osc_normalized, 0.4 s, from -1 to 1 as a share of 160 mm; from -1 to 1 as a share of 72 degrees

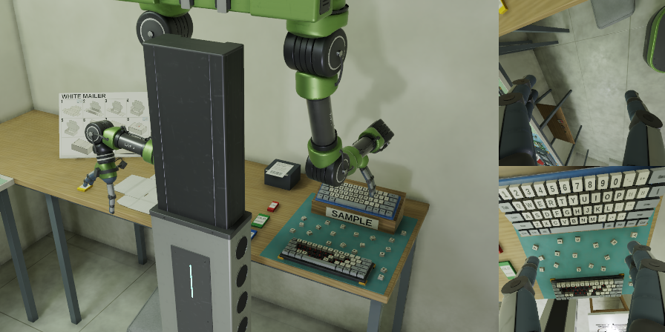R 523 -220 968, 0 0 -100, 0 -100 0, 126, tips 0 -75 146, 12 74 147, -12 74 147. L 47 524 976, -4 36 -93, -27 -90 -33, 126, tips 0 75 145, 12 -74 147, -12 -74 147. Base. Camera -1126 -686 1933, 78 42 -47, 47 -88 0

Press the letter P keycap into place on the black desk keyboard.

[-0.158, 0.249, -0.056, 0.000, 0.002, -0.071, -0.59, 0.000, 0.094, 0.002, 0.000, -0.096, 0.002, 0.000, -0.096, 0.002, 0.000, 0.000, 0.000, 0.000, 0.000, 0.000, -1.00, 0.000, 0.000, 0.000, 0.000, 0.000, 0.000, 0.000, 0.000, 0.000, 0.000, 0.000, 0.000]
